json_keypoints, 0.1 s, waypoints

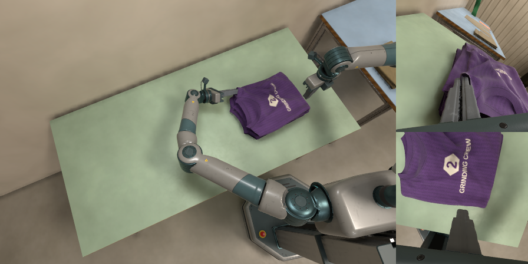R 517 10 271, 0 1 -100, 28 -96 -1, 0. L 694 269 94, 15 -93 -34, -69 -34 64, 3. Base. Camera 108 555 1234, 33 -3 -94, -19 -98 -3
{"right": {"points": [517.0, 9.2, 391.1, 514.1, 19.7, 271.2, 519.7, 0.5, 271.0]}, "left": {"points": [676.4, 380.7, 134.7, 686.5, 265.3, 101.4, 702.0, 273.0, 86.9]}, "base": [0.0, 0.0, 0.000]}

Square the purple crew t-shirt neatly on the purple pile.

{"right": {"points": [537.5, 4.2, 386.3, 534.2, 15.1, 266.4, 539.8, -4.1, 266.2]}, "left": {"points": [677.8, 385.3, 138.9, 688.7, 270.3, 104.8, 702.5, 277.1, 92.0]}, "base": [0.0, 0.2, 0.000]}
